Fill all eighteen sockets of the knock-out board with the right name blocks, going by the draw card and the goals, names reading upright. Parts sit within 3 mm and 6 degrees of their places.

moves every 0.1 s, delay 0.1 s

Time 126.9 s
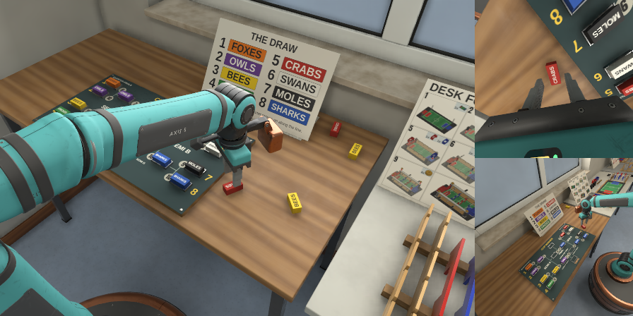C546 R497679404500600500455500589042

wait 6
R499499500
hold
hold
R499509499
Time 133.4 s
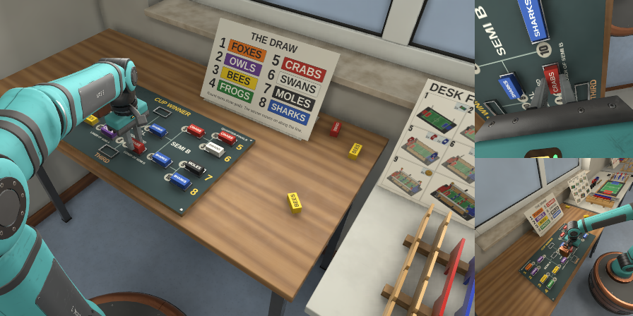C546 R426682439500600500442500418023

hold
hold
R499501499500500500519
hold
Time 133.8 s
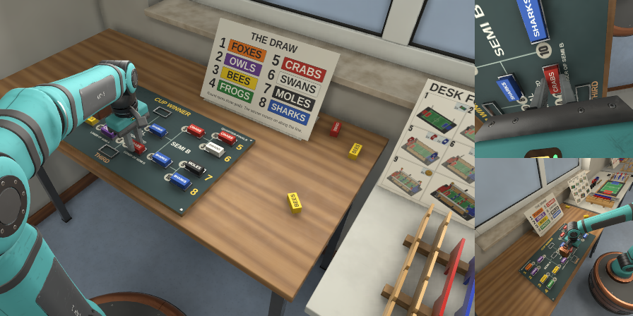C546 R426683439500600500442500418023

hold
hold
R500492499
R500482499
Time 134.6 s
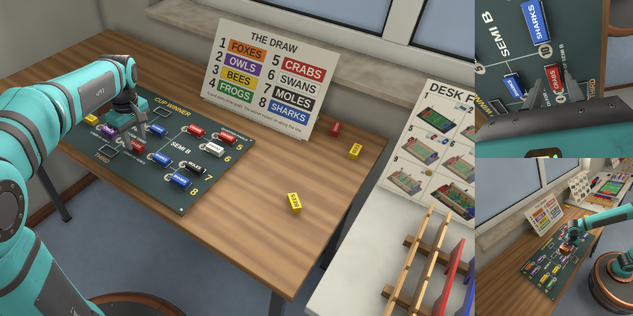C546 R428678439500600500441500419042

R564490470500513500500
R568491469500513500500
R569493468500514499500
R569494468500514499500
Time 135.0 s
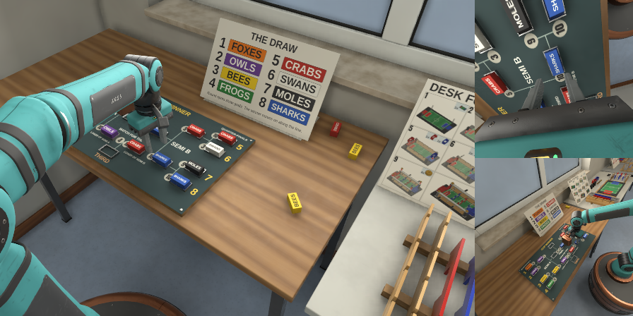C546 R446675431499600500431499427042

R569496468500514499500
R570497468500514499500
R570498467500514499500
R570498467500514499500
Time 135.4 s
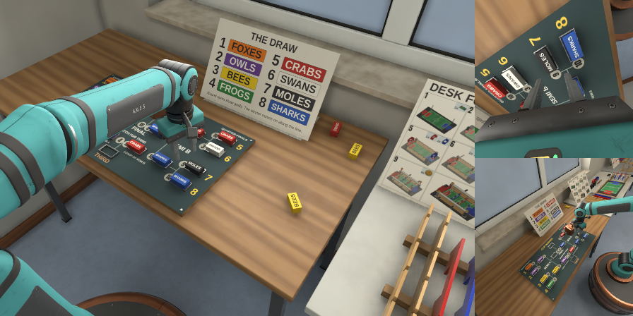C546 R467674422499600500421499438042

R570498467499514499500
R570498468499514499500
R570499468499514499500
R570500468499514499500
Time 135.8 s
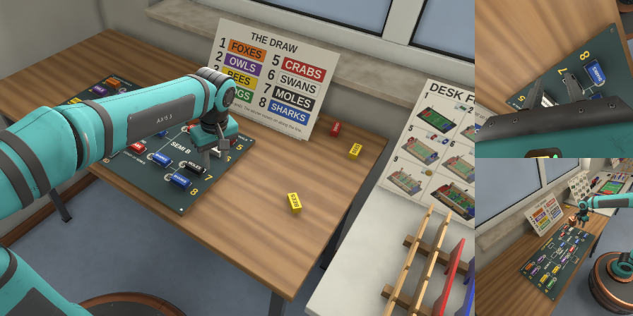C546 R488674412499600501413499450042

R570500468499514499500
R570501468499514499500
R570503468500515499500
R570504468500514498500
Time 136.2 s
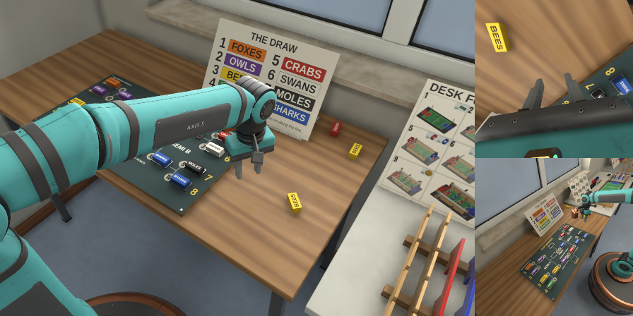C546 R510674403499600500407499464042

R565506469500513499500
R558506473499512499500
R544508479499509499500
R528512487
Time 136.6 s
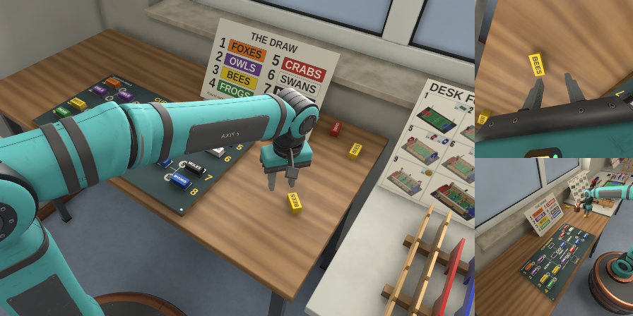C546 R530675394499600501402499478042

R513512493
hold
R501504499
hold
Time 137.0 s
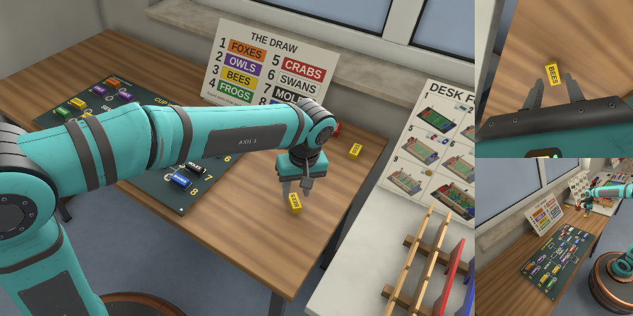C546 R537679391499600500402499482042

hold
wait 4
R498499500
hold
hold
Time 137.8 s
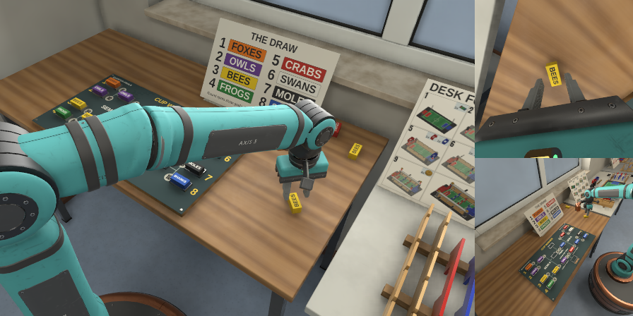C546 R537680391500600500402500482042

hold
hold
R499508500
R499517501
R499521501
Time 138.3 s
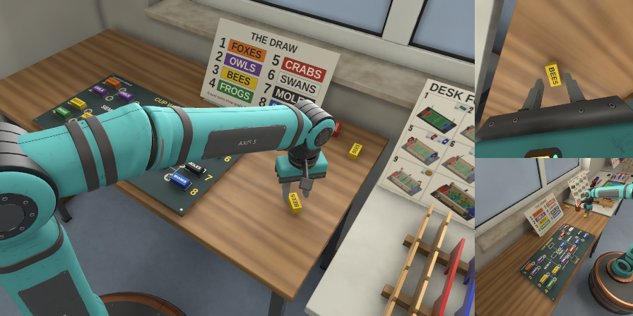C546 R537681391500600500402500482042

R499518500
R499511500
hold
hold
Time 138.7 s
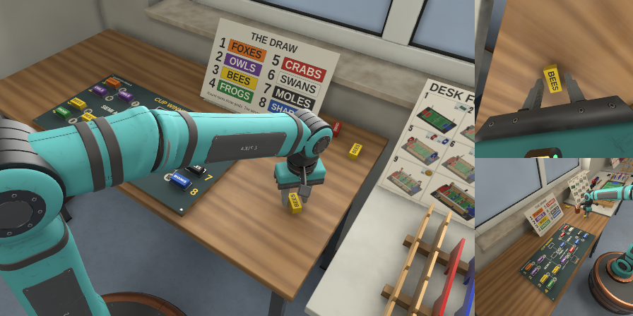C546 R537686391500600500402500482042

hold
hold
R499499499500500500460
R499499499500500500460
R499499499500500500464
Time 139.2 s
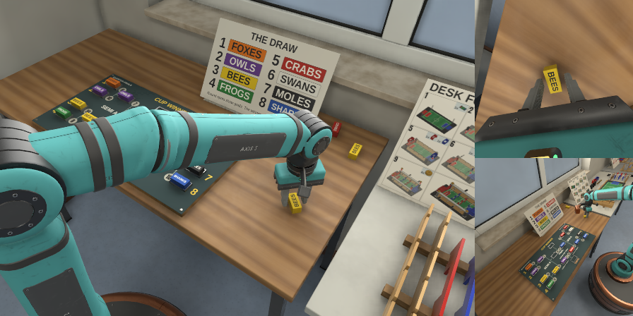C546 R537686391500600500402500482036

hold
R499497500
R499486500
R497474502500501500500
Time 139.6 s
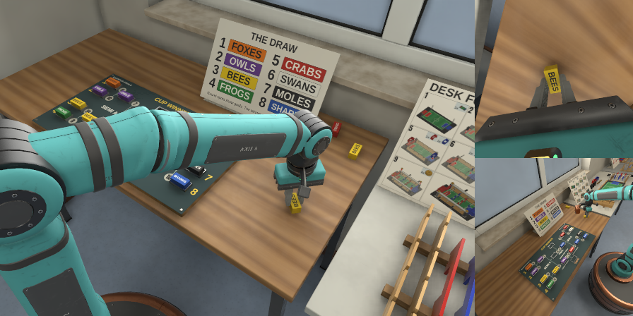C546 R537686391500600500402500482023

R483471511500509500500
R467476522500518500500
R452483532500526500500
R443487538500531500500
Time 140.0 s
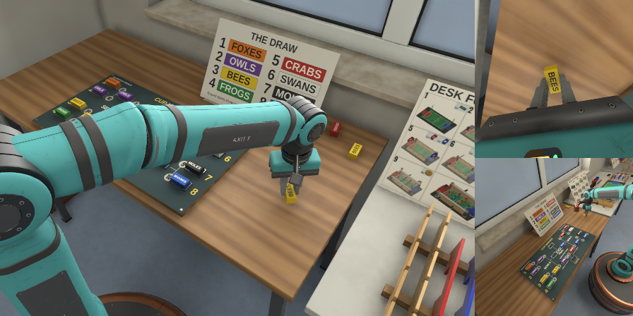C546 R532679395500600500400500493023

R439490541501534500500
R437491543501535500500
R436492543501535500500
R436493543501535500500
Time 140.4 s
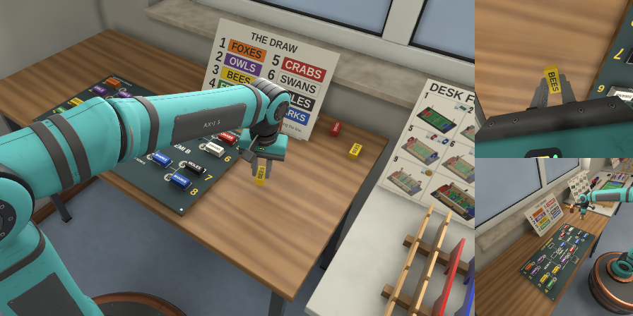C546 R513676408500600500404501528023

R435494543501535501500
R435495543501536501500
R436496543501536501500
R436496543500536501500
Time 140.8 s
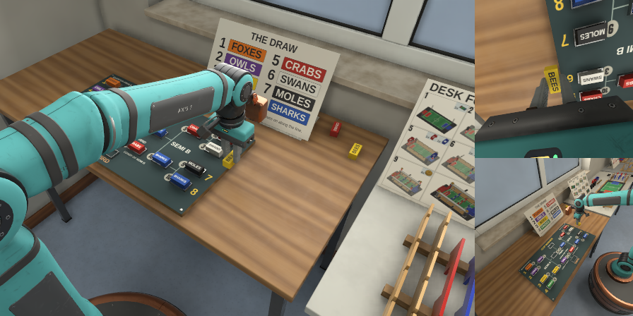C546 R494674421500600500421500561023

R436496543500536500500
R436496544500535500500
R436496544501535500500
R436497544501535501500
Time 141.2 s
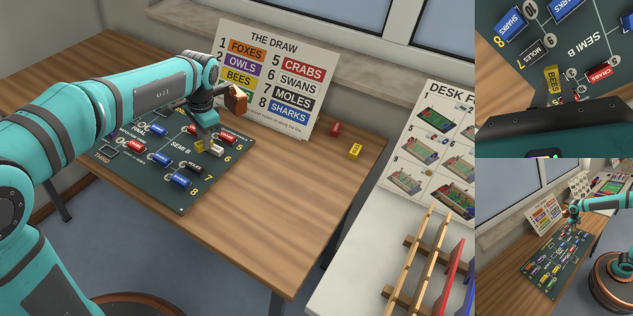C546 R475674434501600499449501586023

R436498543501536501500
R436498543501536501500
R436498543501536501500
R436499543500535501500
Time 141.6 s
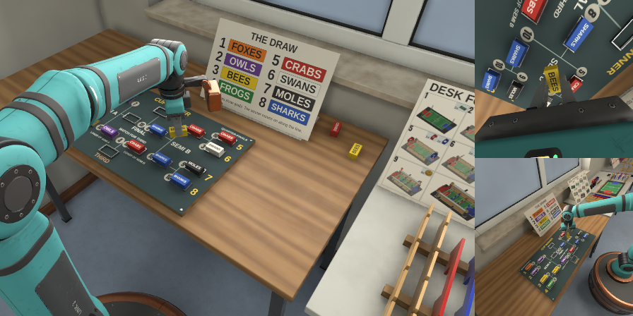C546 R455673447501600500485500599023

R436500544500535501500
R436501543500535501500
R436502543500536501500
R437502542501535501500
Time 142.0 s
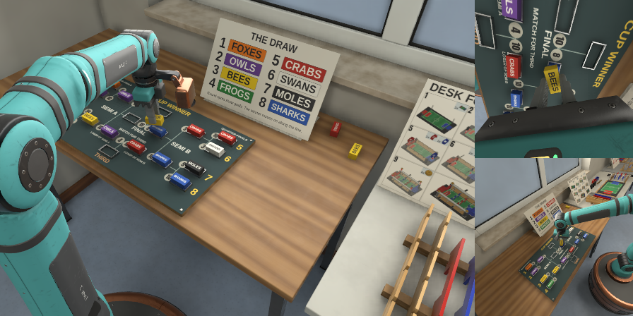C546 R436673461501600500522500598023

R443503539501532501500
R452505533501527500500
R467510522500518500500
R482515512500510501500
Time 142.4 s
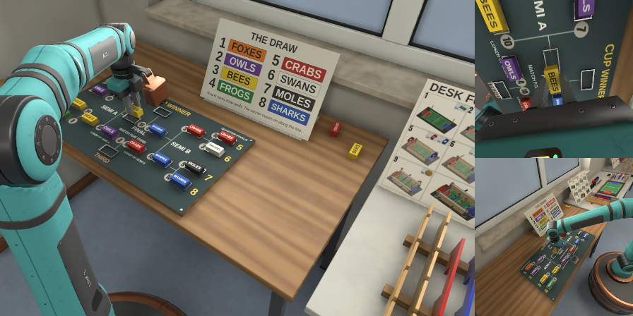C546 R419675472501600500553500585023

R493516504
R498513501
hold
hold
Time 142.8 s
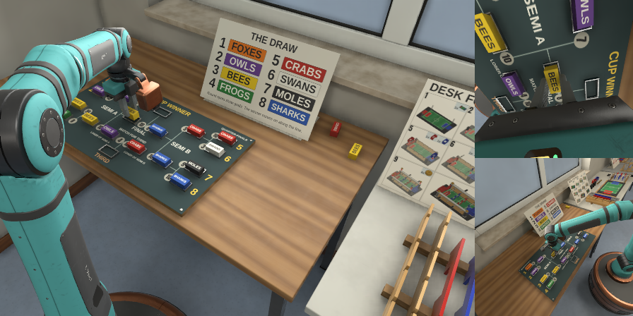C546 R416680474500600500557500582023

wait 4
R500499498
hold
R501498498
hold
hold
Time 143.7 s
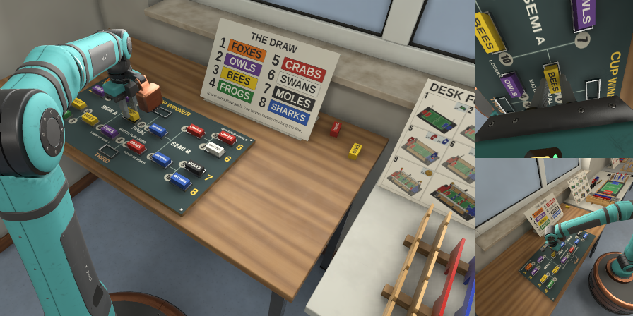C546 R416680474500600500557500582023

hold
R500505498
R500511498
R500511498
hold
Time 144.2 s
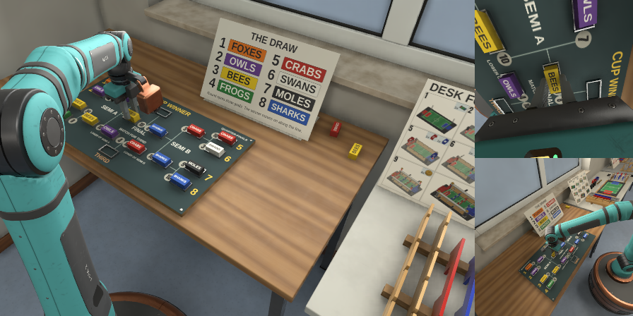C546 R416682474500600500557500582023

R500503498
hold
hold
R500501498500500500519
hold
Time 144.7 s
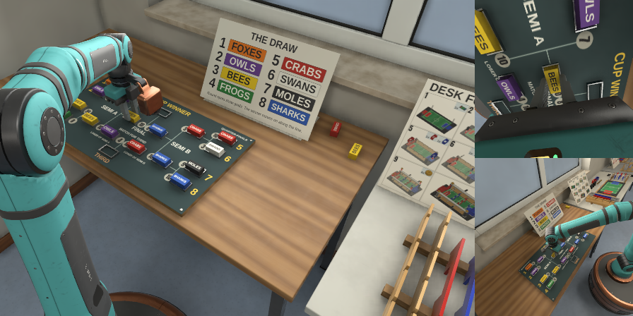C546 R416683474500600500557500582023

hold
hold
R500489499
R500472499
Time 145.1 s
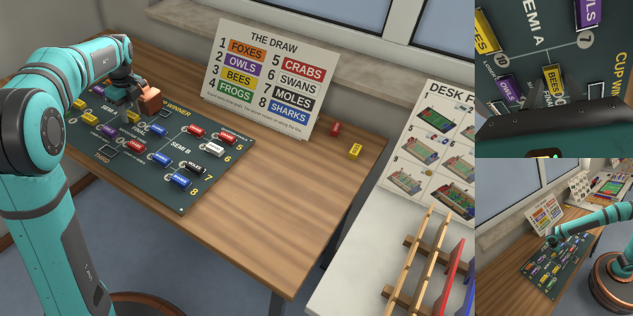C546 R416684474500600500557500582042

R510461496500498499500
R528461492499493498500
R547469487499487498500
R563475484498483497500
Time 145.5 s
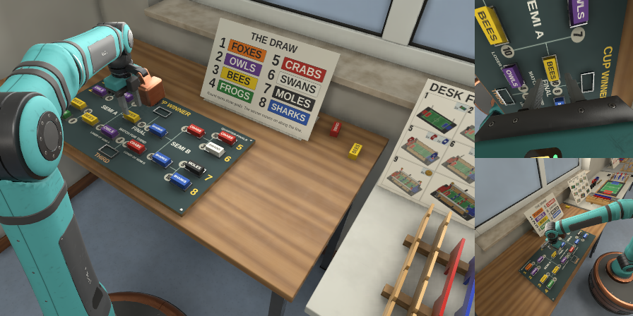C546 R420674473501600499555500584042

R571479482499481497500
R575481481498480496500
R577484480499479496500
R577487480499479495500
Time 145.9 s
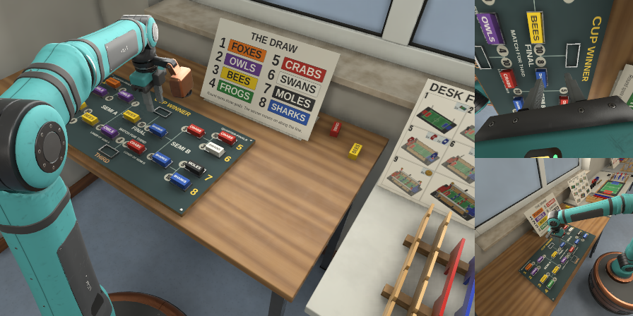C546 R441668468504600498537500593042

R578489480499479495500
R578491480499479495500
R579493480499478495500
R579495480500478495500
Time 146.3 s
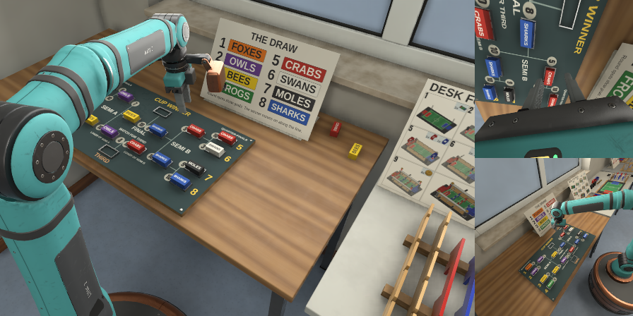C546 R464665463508600499515500599042

R579497480500478495500
R579498481500479495500
R579499481500479494500
R579499481501479494500
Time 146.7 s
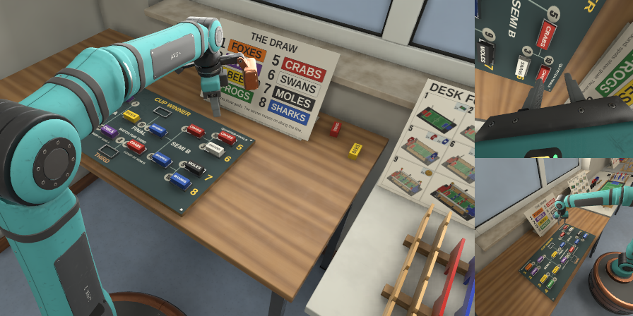C546 R488664458512599501492500600042

R579500481501479495500
R579500481502479495500
R579501481502479495500
R579501481502478495500
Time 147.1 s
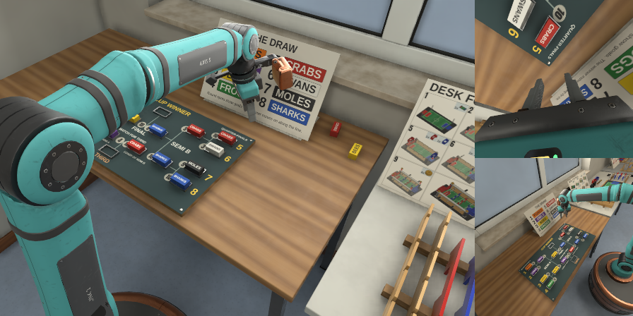C546 R512664452516599505470500595042

R578502481502478495500
R578504481502478495500
R578505482502479495500
R578507482502479496500
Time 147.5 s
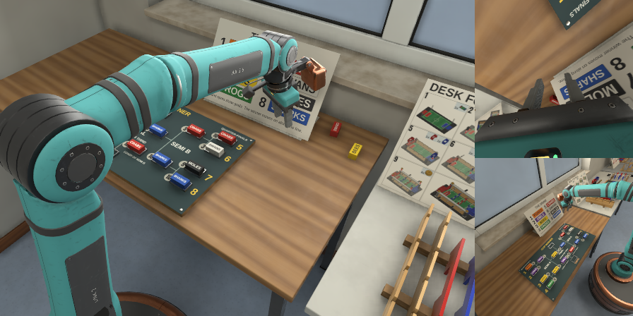C546 R536665447518598511449499586042

R577509482503479496500
R577512482503479496500
R576514482503479496500
R575517483503480496500
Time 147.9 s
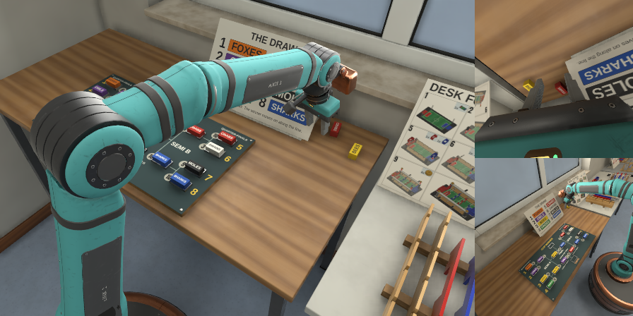C546 R560668442518597518431499572042

R570518484503481497500
R561519485503483497500
R547518489502487498500
R529517495
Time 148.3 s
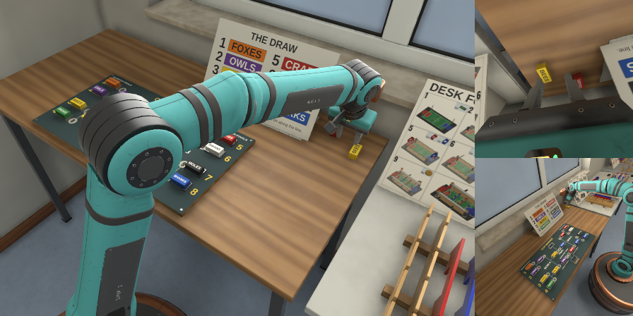C546 R581674438516595525418499557042

R514514500
R505509501
hold
hold
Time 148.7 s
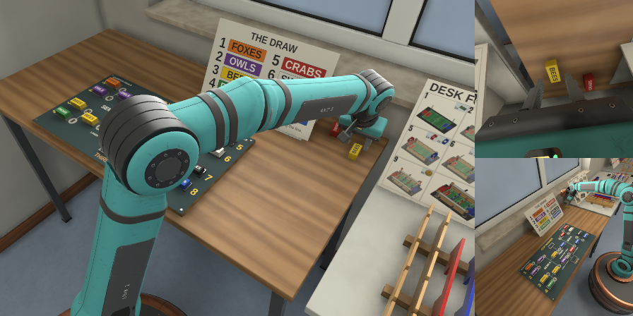C546 R586678437516595526415500553042

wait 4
R498499500
R498499501
hold
hold
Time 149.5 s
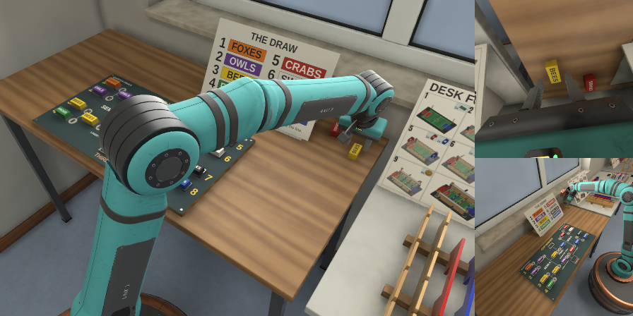C546 R586679437516595526415500553042

hold
R501508503
R503517506
R503521507
